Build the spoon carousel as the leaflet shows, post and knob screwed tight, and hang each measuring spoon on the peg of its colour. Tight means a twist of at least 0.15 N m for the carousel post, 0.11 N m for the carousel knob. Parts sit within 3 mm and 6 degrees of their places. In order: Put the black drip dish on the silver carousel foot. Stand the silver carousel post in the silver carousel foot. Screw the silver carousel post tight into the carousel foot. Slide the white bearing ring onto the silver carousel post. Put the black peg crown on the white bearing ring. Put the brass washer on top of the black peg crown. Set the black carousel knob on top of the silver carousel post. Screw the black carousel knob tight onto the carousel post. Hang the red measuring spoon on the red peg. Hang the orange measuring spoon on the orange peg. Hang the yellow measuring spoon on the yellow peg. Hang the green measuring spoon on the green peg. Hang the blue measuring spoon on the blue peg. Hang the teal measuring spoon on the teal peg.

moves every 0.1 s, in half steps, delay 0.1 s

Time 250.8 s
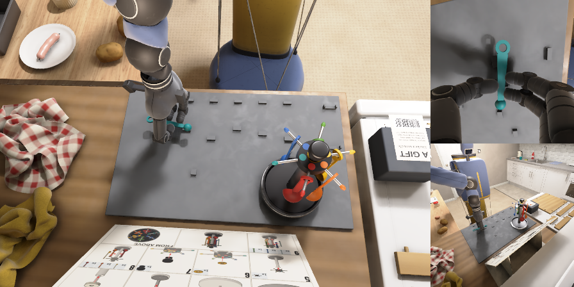C567 R467665332499600491532509594008t500483658i515514660m485514660e393545410

R519482504468554488500e463512530
R518484502472554483500e469512528
R520482500473552479500
R520484500477552474500
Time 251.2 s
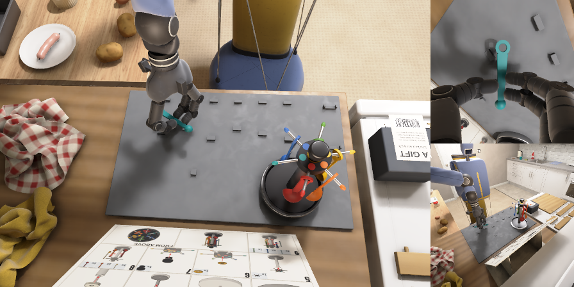C567 R471662332501595469569522569008t500483658i515514660m485514660e386547416

R520484500478552470500
R520486498482550468500e468528520
R522486496486550463500e470528520
R523484493489548461500e466534520
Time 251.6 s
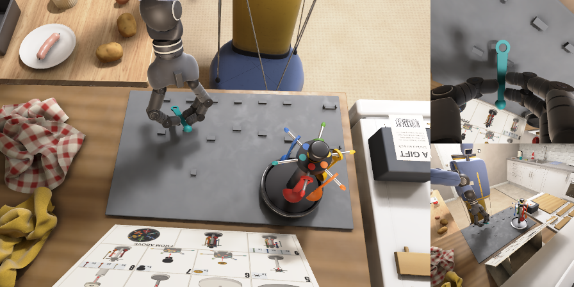C567 R475659330506588454594511534008t500483658i515514660m485514660e380552420

R521484492495544458500t500504499m500496498e464540522
R521484490499542454500e465542524
R523482487502542451500
R524482485508538451500
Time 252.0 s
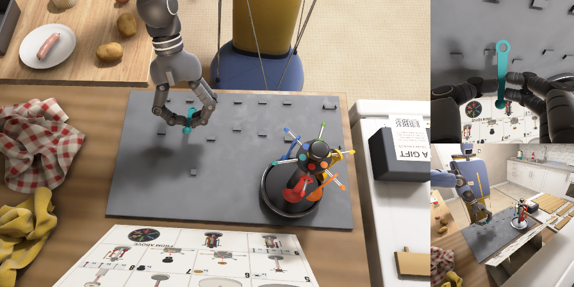C567 R480655328517583447598479499008t500483658i515514660m485513660e374558424

R524484481512536450500
R524482479518532450500
R526482477522530449500e476544515
R525482475527526451500e479542510
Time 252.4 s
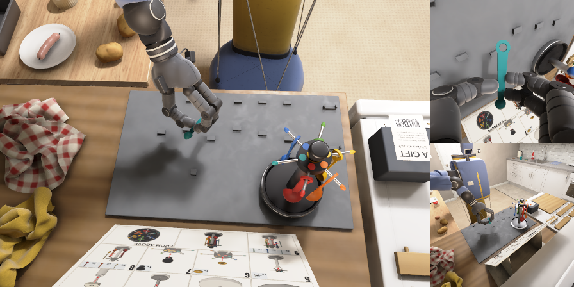C567 R485652323534580450579447469008t500483658i515514660m485513660e368567427

R527480471531522450500e482550504
R527482469533520450500e484550502
R527482469535516450500e491550495
R526482467539512451500
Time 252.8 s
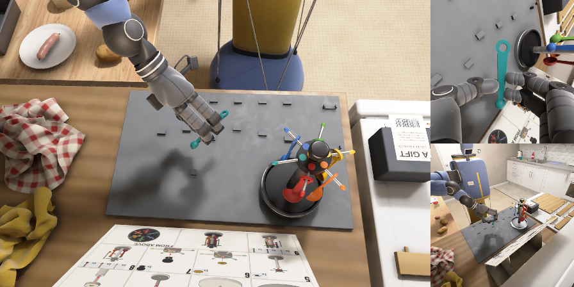C567 R491648317555574460548434443008t500483658i515514660m485513660e366575427

R528482465541510453500
R530482460543508453500
R532482460543504453500
R531482458545500455500e525568455
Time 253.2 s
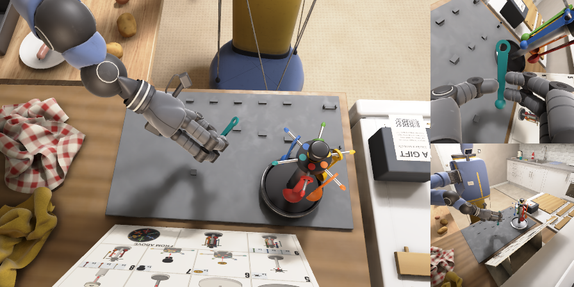C567 R497644308576560477520444420008t500483658i515514660m485513660e367587421

R533482458545498455500e533570452
R535482456543496455500
R537484453545492455500
R539484453545490455500
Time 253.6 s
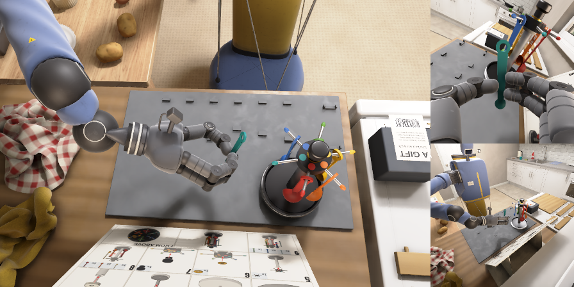C567 R504639299593536496508471405008t500483658i515514660m485513660e374601410

R543484453541488455500
R542484461534488462500
R539486471525492469500
R525490487514496480500
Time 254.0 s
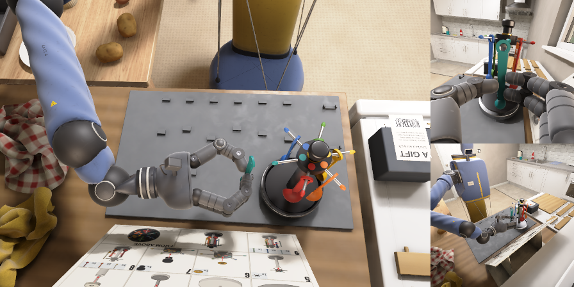C567 R512635289599506511512497401008t500483658i515514660m485513660e388622397

R510496499
hold
hold
hold
